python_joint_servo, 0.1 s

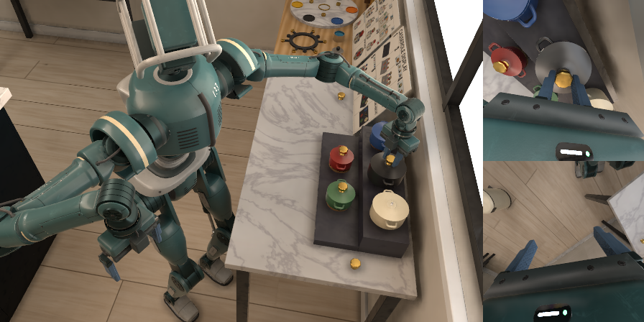R joints 51 92 -18 126 -68 115 -140, 275 -382 379, 0 0 -100, 0 100 0, 110. L joints 75 53 -71 66 79 -92 -98, 546 425 188, 0 0 -100, 95 -33 0, 31. Torso joints 459. Base. Camera 737 -598 1216, -41 52 -75, 78 63 1
right.servo_j([0.889, 1.611, -0.313, 2.202, -1.183, 2.010, -2.446])
right.gripper.move(0.110)
left.servo_j([1.308, 0.924, -1.244, 1.148, 1.381, -1.607, -1.708])
left.gripper.move(0.031)
torso.move(0.459)
base.move(0.000, 0.000, 0.000)

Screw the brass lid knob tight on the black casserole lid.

right.servo_j([0.891, 1.599, -0.307, 2.200, -1.185, 2.022, -2.439])
left.servo_j([1.327, 0.927, -1.287, 1.144, 1.405, -1.587, -2.180])
left.gripper.move(0.001)
